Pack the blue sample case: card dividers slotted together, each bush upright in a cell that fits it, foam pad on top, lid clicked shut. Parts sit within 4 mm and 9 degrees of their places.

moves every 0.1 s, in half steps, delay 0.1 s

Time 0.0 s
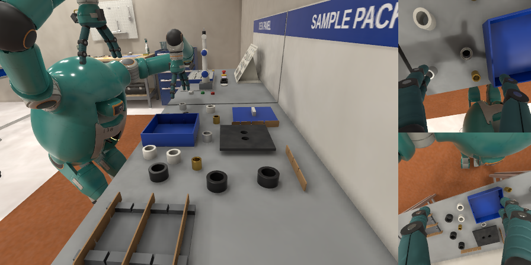C525 R417512437500600500537500593126t500425646i512574647m488574647e400491374 L473562502500600500463500407126t500575645i512426647m488426647e479532571

hold
B501499503
B503497512
B507493525
B511490538
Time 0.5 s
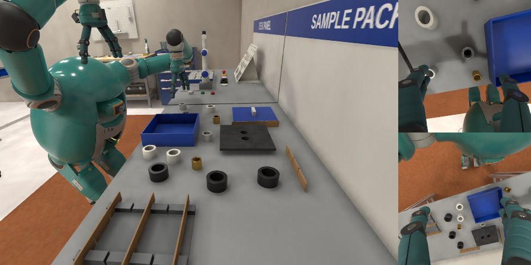C525 R420512437500600500534500594126t500425646i512574647m488574647e405491374 L473562505500600500466500406126t500575645i512426647m488426647e477532573

B514487549
B517484558
B519482566
B520481572
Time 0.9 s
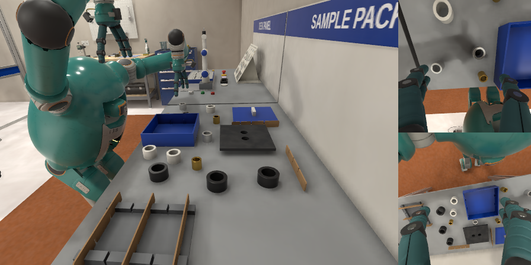C525 R432512439500600500518500598126t500425646i512574647m488574647e429491374 L473562514500600500482500402126t500575645i512426647m488426647e465532583

B521481575
B523480577
B523480577
B522481575
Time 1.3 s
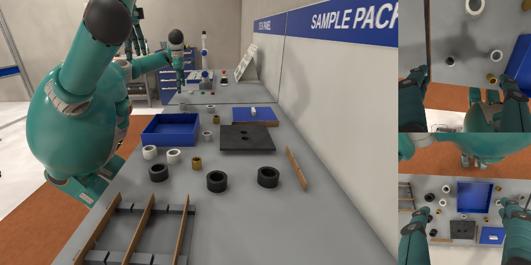C525 R447512444500600500498500600126t500425646i512574647m488574647e452491378 L472562526500600500502500400126t500575645i512426647m488426647e453532590

B519482569
B517484562
B515486553
B512489543
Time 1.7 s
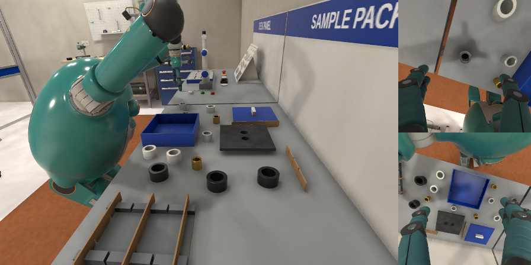C525 R461512452500600500476500597126t500425646i512574647m488574647e484491391 L467562538500600500524500403126t500575645i512426647m488426647e432532597

B509491532
B506494520
hold
hold
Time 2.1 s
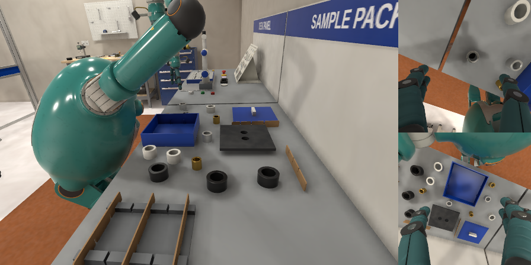C525 R465512455500600500470500595126t500425646i512574647m488574647e492491396 L466562541500600500531500405126t500575645i512426647m488426647e427532598

hold
hold
hold
R504502498t500501500i500499500m500499500
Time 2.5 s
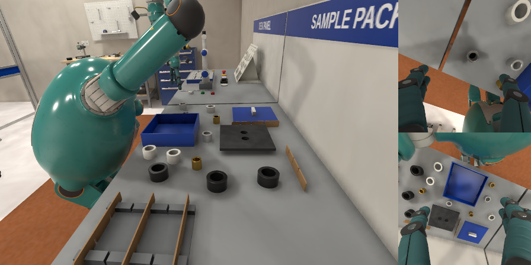C525 R465512455500600500470500595126t500425646i512574647m488574647e491491396 L466562541500600500530500405126t500575645i512426647m488426647e427532598

R517512489500494500500t500509500i500491500m500491500
R536524473500488500500t500512500i500488500m500488500e504524459
R560538457500480503500t500511499i500489499m500489499e499534433
R576546447500476503500t500508499i500490499m500490499e495544420
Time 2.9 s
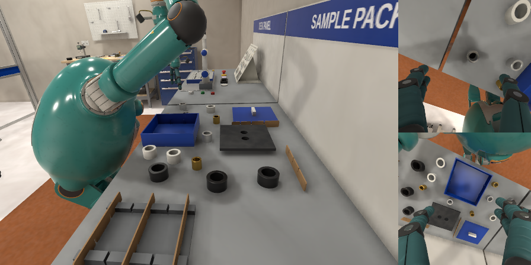C525 R472517450499600500462499592108t500437646i512562647m488562647e492496388 L466562541500600500530500405126t500575645i512426647m488426647e427532598

R584552440500474503500t500506500i500489500m500489500e490550419
R588554438502472501500t500506500i500488500m500488500e482548419
R588556438502470501500t500506500i500488500m500488500e474540426
R587556437500470500500t500507500i500488500m500488500e473536436
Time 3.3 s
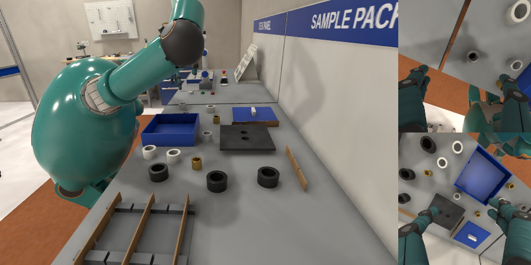C525 R488527439497600501446497584089t500444646i512549647m488549647e490504375 L466562541500600500530500405126t500575645i512426647m488426647e427532598

R588556436500472500500t500508500i500488500m500488500e477538447
R588556436502472501500t500509500i500488500m500488500e479534456
R590556437502472501500t500509500i500488500m500488500
R590554437500470500500t500509500i500488500m500488500
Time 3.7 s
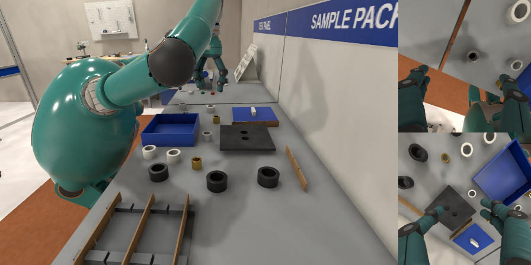C525 R510541423495600501428495569061t500455646i512533647m488533647e483513361 L466562541500600500530500405126t500575645i512426647m488426647e427532598

R588556438500470500500t500509500i500488500m500488500
R588556438502472501500t500512500i500488500m500488500
R590556437502472501500t500512500i500489500m500489500
R590558437503470500500t500512500i500495500m500495500
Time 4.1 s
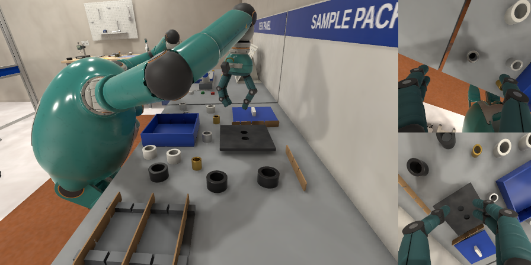C525 R529553409492600501415493552034t500468646i512519647m488519647e483519358 L466562541500600500530500405126t500575645i512426647m488426647e427532598

R588556438503470500500t500512500i500496500m500496500
R588554438503472500500t500512500e523520517
R589554441503472500500t500505498i500493498m500493498e528516526
R590556443503472500500t500503500i500499500m500499500
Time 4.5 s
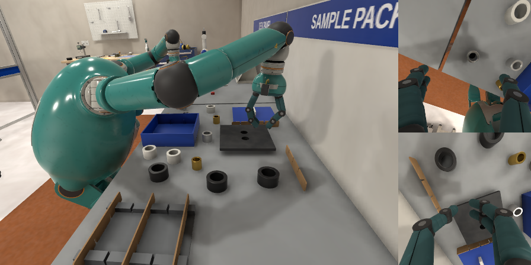C525 R545564397491600502407491536018t500481646i512516647m488516647e486522360 L466562541500600500530500405126t500575645i512426647m488426647e427532598

R586552447501472498500t500506498i500496499m500496499
R578546454501474498500t500513496i500492497m500492497
R558536465500482500500t500501500i500501500m500501500
R536522478500488500500t500497502i500504501m500504501
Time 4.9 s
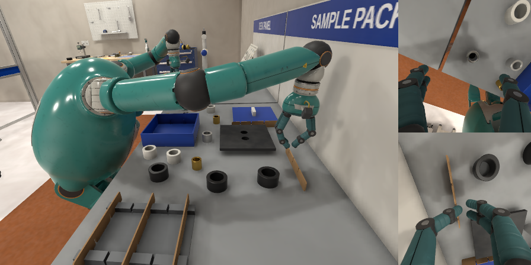C525 R563576384489599501402489516003t500489643i512509644m488509644e496529372 L466562541500600500530500405126t500575645i512426647m488426647e427532598

R519510493i500506502m500506502
hold
hold
Rt500499500
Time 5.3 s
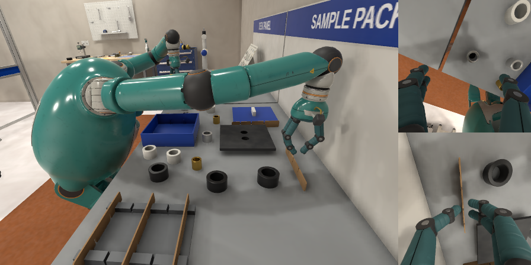C525 R566577383489599501401489513013t500485645i512514646m488514646e498529375 L466562541500600500530500405126t500575645i512426647m488426647e427532598

hold
R500500500
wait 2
R502516501
R502534501501498498500
R502540501
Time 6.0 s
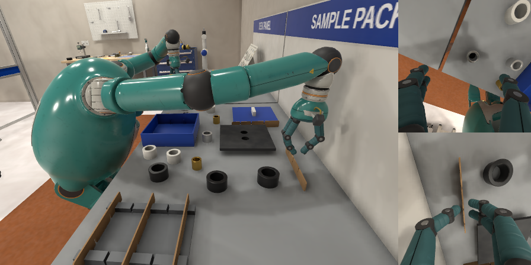C525 R566579383490599501401490513014t500484645i512515646m488515646e498531374 L466562541500600500530500405126t500575645i512426647m488426647e427532598

R500534500
R502530501
R502528501
R502526501
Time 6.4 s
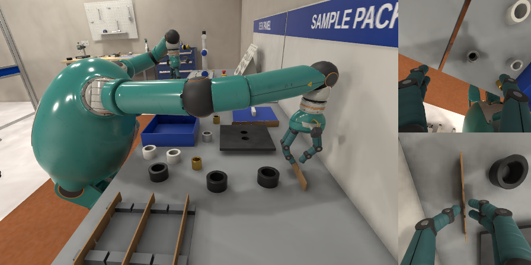C525 R566587383490600501401490512014t500484645i512515646m488515646e498534373 L466562541500600500530500405126t500575645i512426647m488426647e427532598

R500522500
R500512500
hold
R500502500
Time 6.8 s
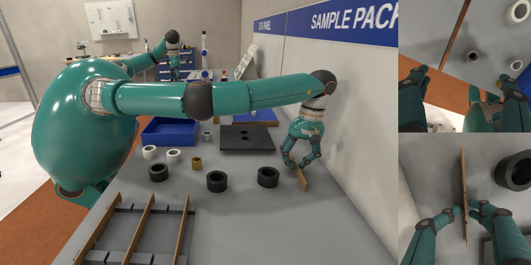C525 R566590383490600501401490512014t500484645i512515646m488515646e498535373 L466562541500600500530500405126t500575645i512426647m488426647e427532598

hold
hold
hold
Rt500504500i500496500m500496500 L512502507500498500500t500492500i500509500m500509500e493488502
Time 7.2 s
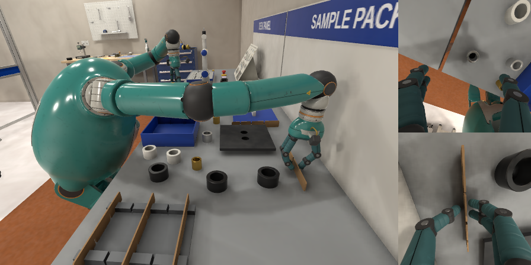C525 R566591383490600501401490512014t500484645i512515646m488515646e498535373 L466562541500600500530500405126t500575645i512426647m488426647e427532598

L526506516502496501500t500488500i500512500m500512500e493482502
Rt500504500i500495500m500495500 L541508526502494501500t500489500i500511500m500511500e496478499
Rt500504500i500495500m500495500 L553512534502492501500t500492500i500511500m500511500e500478497
Rt500504500i500495500m500495500 L563512540503490500500t500493500i500511500m500511500e504472495
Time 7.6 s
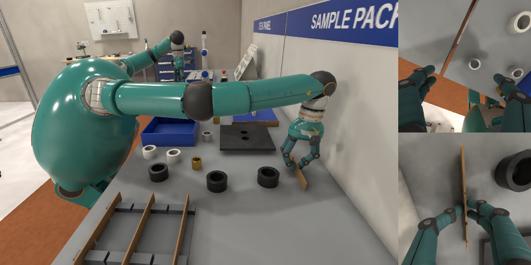C525 R566590383490600501401490512005t500488645i512510647m488510647e498535373 L472563545499600501534501406107t500563646i512439647m488439647e426529598

R500500500t500504500i500495500m500495500 L569516545504490501500t500494500i500511500m500511500e515480492
R500494500t500501500i500499500m500499500 L574512546503490500500t500494500i500511500m500511500e524490487
R500490500t500510495i500493496m500493496 L575512545503490500500t500493500i500511500m500511500e533500483
R500472500t500519489i500486492m500486492 L572514545504490501500t500492500i500511500m500511500e533506483
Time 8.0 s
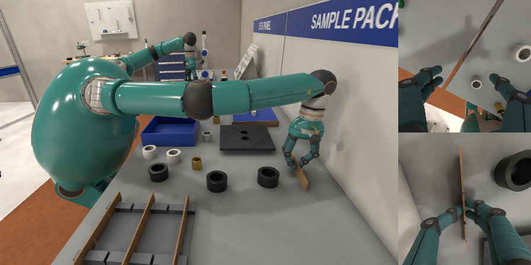C525 R566590383490600501401490512000t500490646i512508647m488508647e497535373 L487567555497600503541503409086t500555646i512453647m488453647e429525596

R499448502500502500500t500524485i500481490m500481490 L569514545504490501500t500492500i500511500m500511500e532494480
R487422512500508500500 L572516545504490501500t500491500i500512500m500512500e536492476
R474412531498518499500 L573516543504490498500t500491500i500512500m500512500
R452432557497530497500t500522487 L572516542504490498500t500491500i500512500m500512500
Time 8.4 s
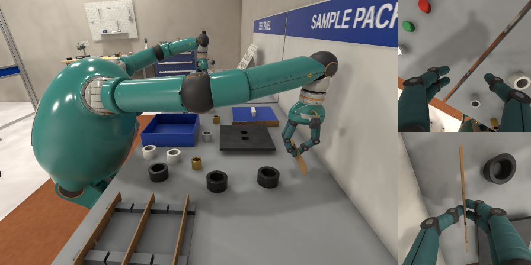C525 R563575386491600502402491519000t500493644i512506646m488506646e496528371 L505570566495600505548507413058t500543646i512468647m488468647e439525590

R434460578497540497500e467474459 L567512541503490500500t500489500i500513500m500513500
R421482588497548497500 L569512540504490501500t500488500i500513500m500513500
R419494594497552497500 L569512540506490500500t500487499i500506499m500506499
R419502596497552497500 L561512536504492498500t500487499i500506499m500506499
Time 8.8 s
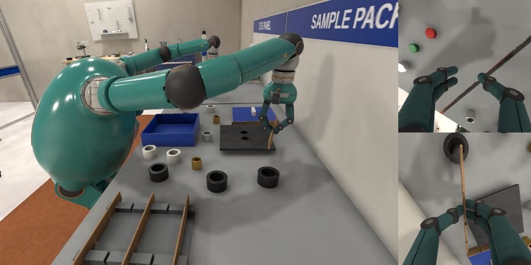C525 R548569404495600501414496551000t500493644i512506646m488506646e490524363 L519573575494600507555509417031t500529646i512482647m488482647e450527580

R419502596500552497500 L551512530503492500500t500487500
R419500594500552497500 L536508520t500496499i500505499m500505499
R419502594500552497500e510490516 L524504512503498500500t500498500i500501500m500501500
R418502598500552497500e516490524 Lt500495498i500502499m500502499
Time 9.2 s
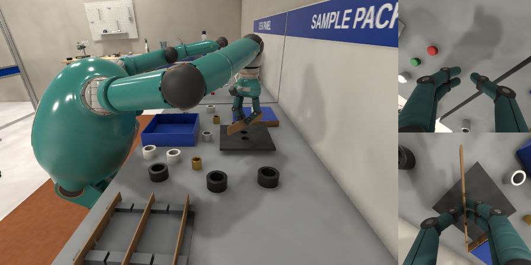C525 R533569422498600500435499576000t500493644i512506646m488506646e489524363 L527574580493599508558510419017t500520645i512486646m488486646e457527572

R418502598500552497500e523492532 L504502501t500486495i500508497m500508497
R418500598501552496500 Lt500499500i500499500m500499500
R418500598501552496500 Lt500496499i500504499m500504499
R416500597503552497500 L500502500t500505503i500495502m500495502
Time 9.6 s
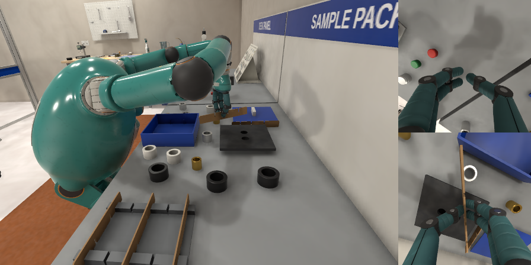C525 R515569443502600500468501595000t500493644i512506646m488506646e494522370 L528575580493599509558511419007t500513643i512489645m488489645e458527570

R417500595503552497500
R420500592503552497500e532482590
R419502594503554497500
R419500594504554495500
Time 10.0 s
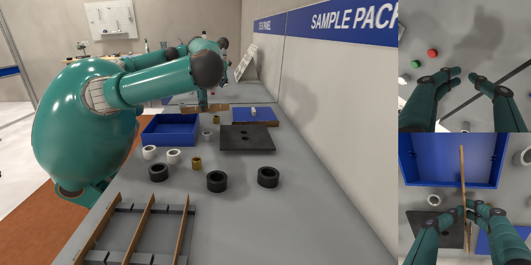C525 R495570466506600499511500599000t500493644i512506646m488506646e503518393 L528575580493599509558511419014t500516645i512485646m488485646e458528570

R420500592504552495500
R420500592504552495500
R420498595505552494500
R419498596505552494500e478466625
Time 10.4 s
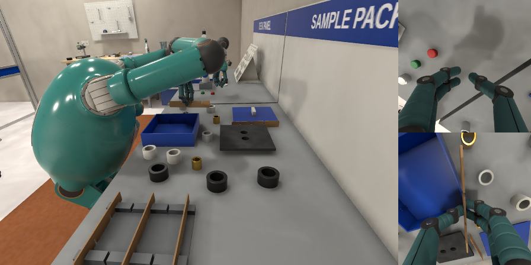C525 R478569486510599498548497588000t500493644i512506646m488506646e504514420 L528575580493599509558511419014t500516645i512485646m488485646e458528570

R419500594507550495500
R422500589507548495500
R432500581507546495500
R448500561505534497500
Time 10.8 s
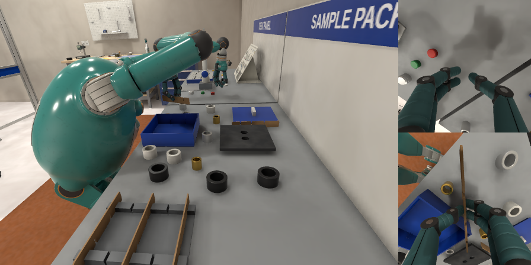C525 R463569504513599498573492568000t500493644i512506646m488506646e498509440 L528575580493599509558511419014t500516645i512485646m488485646e458527570

R467500540504522498500
R483500520503512500500
hold
hold
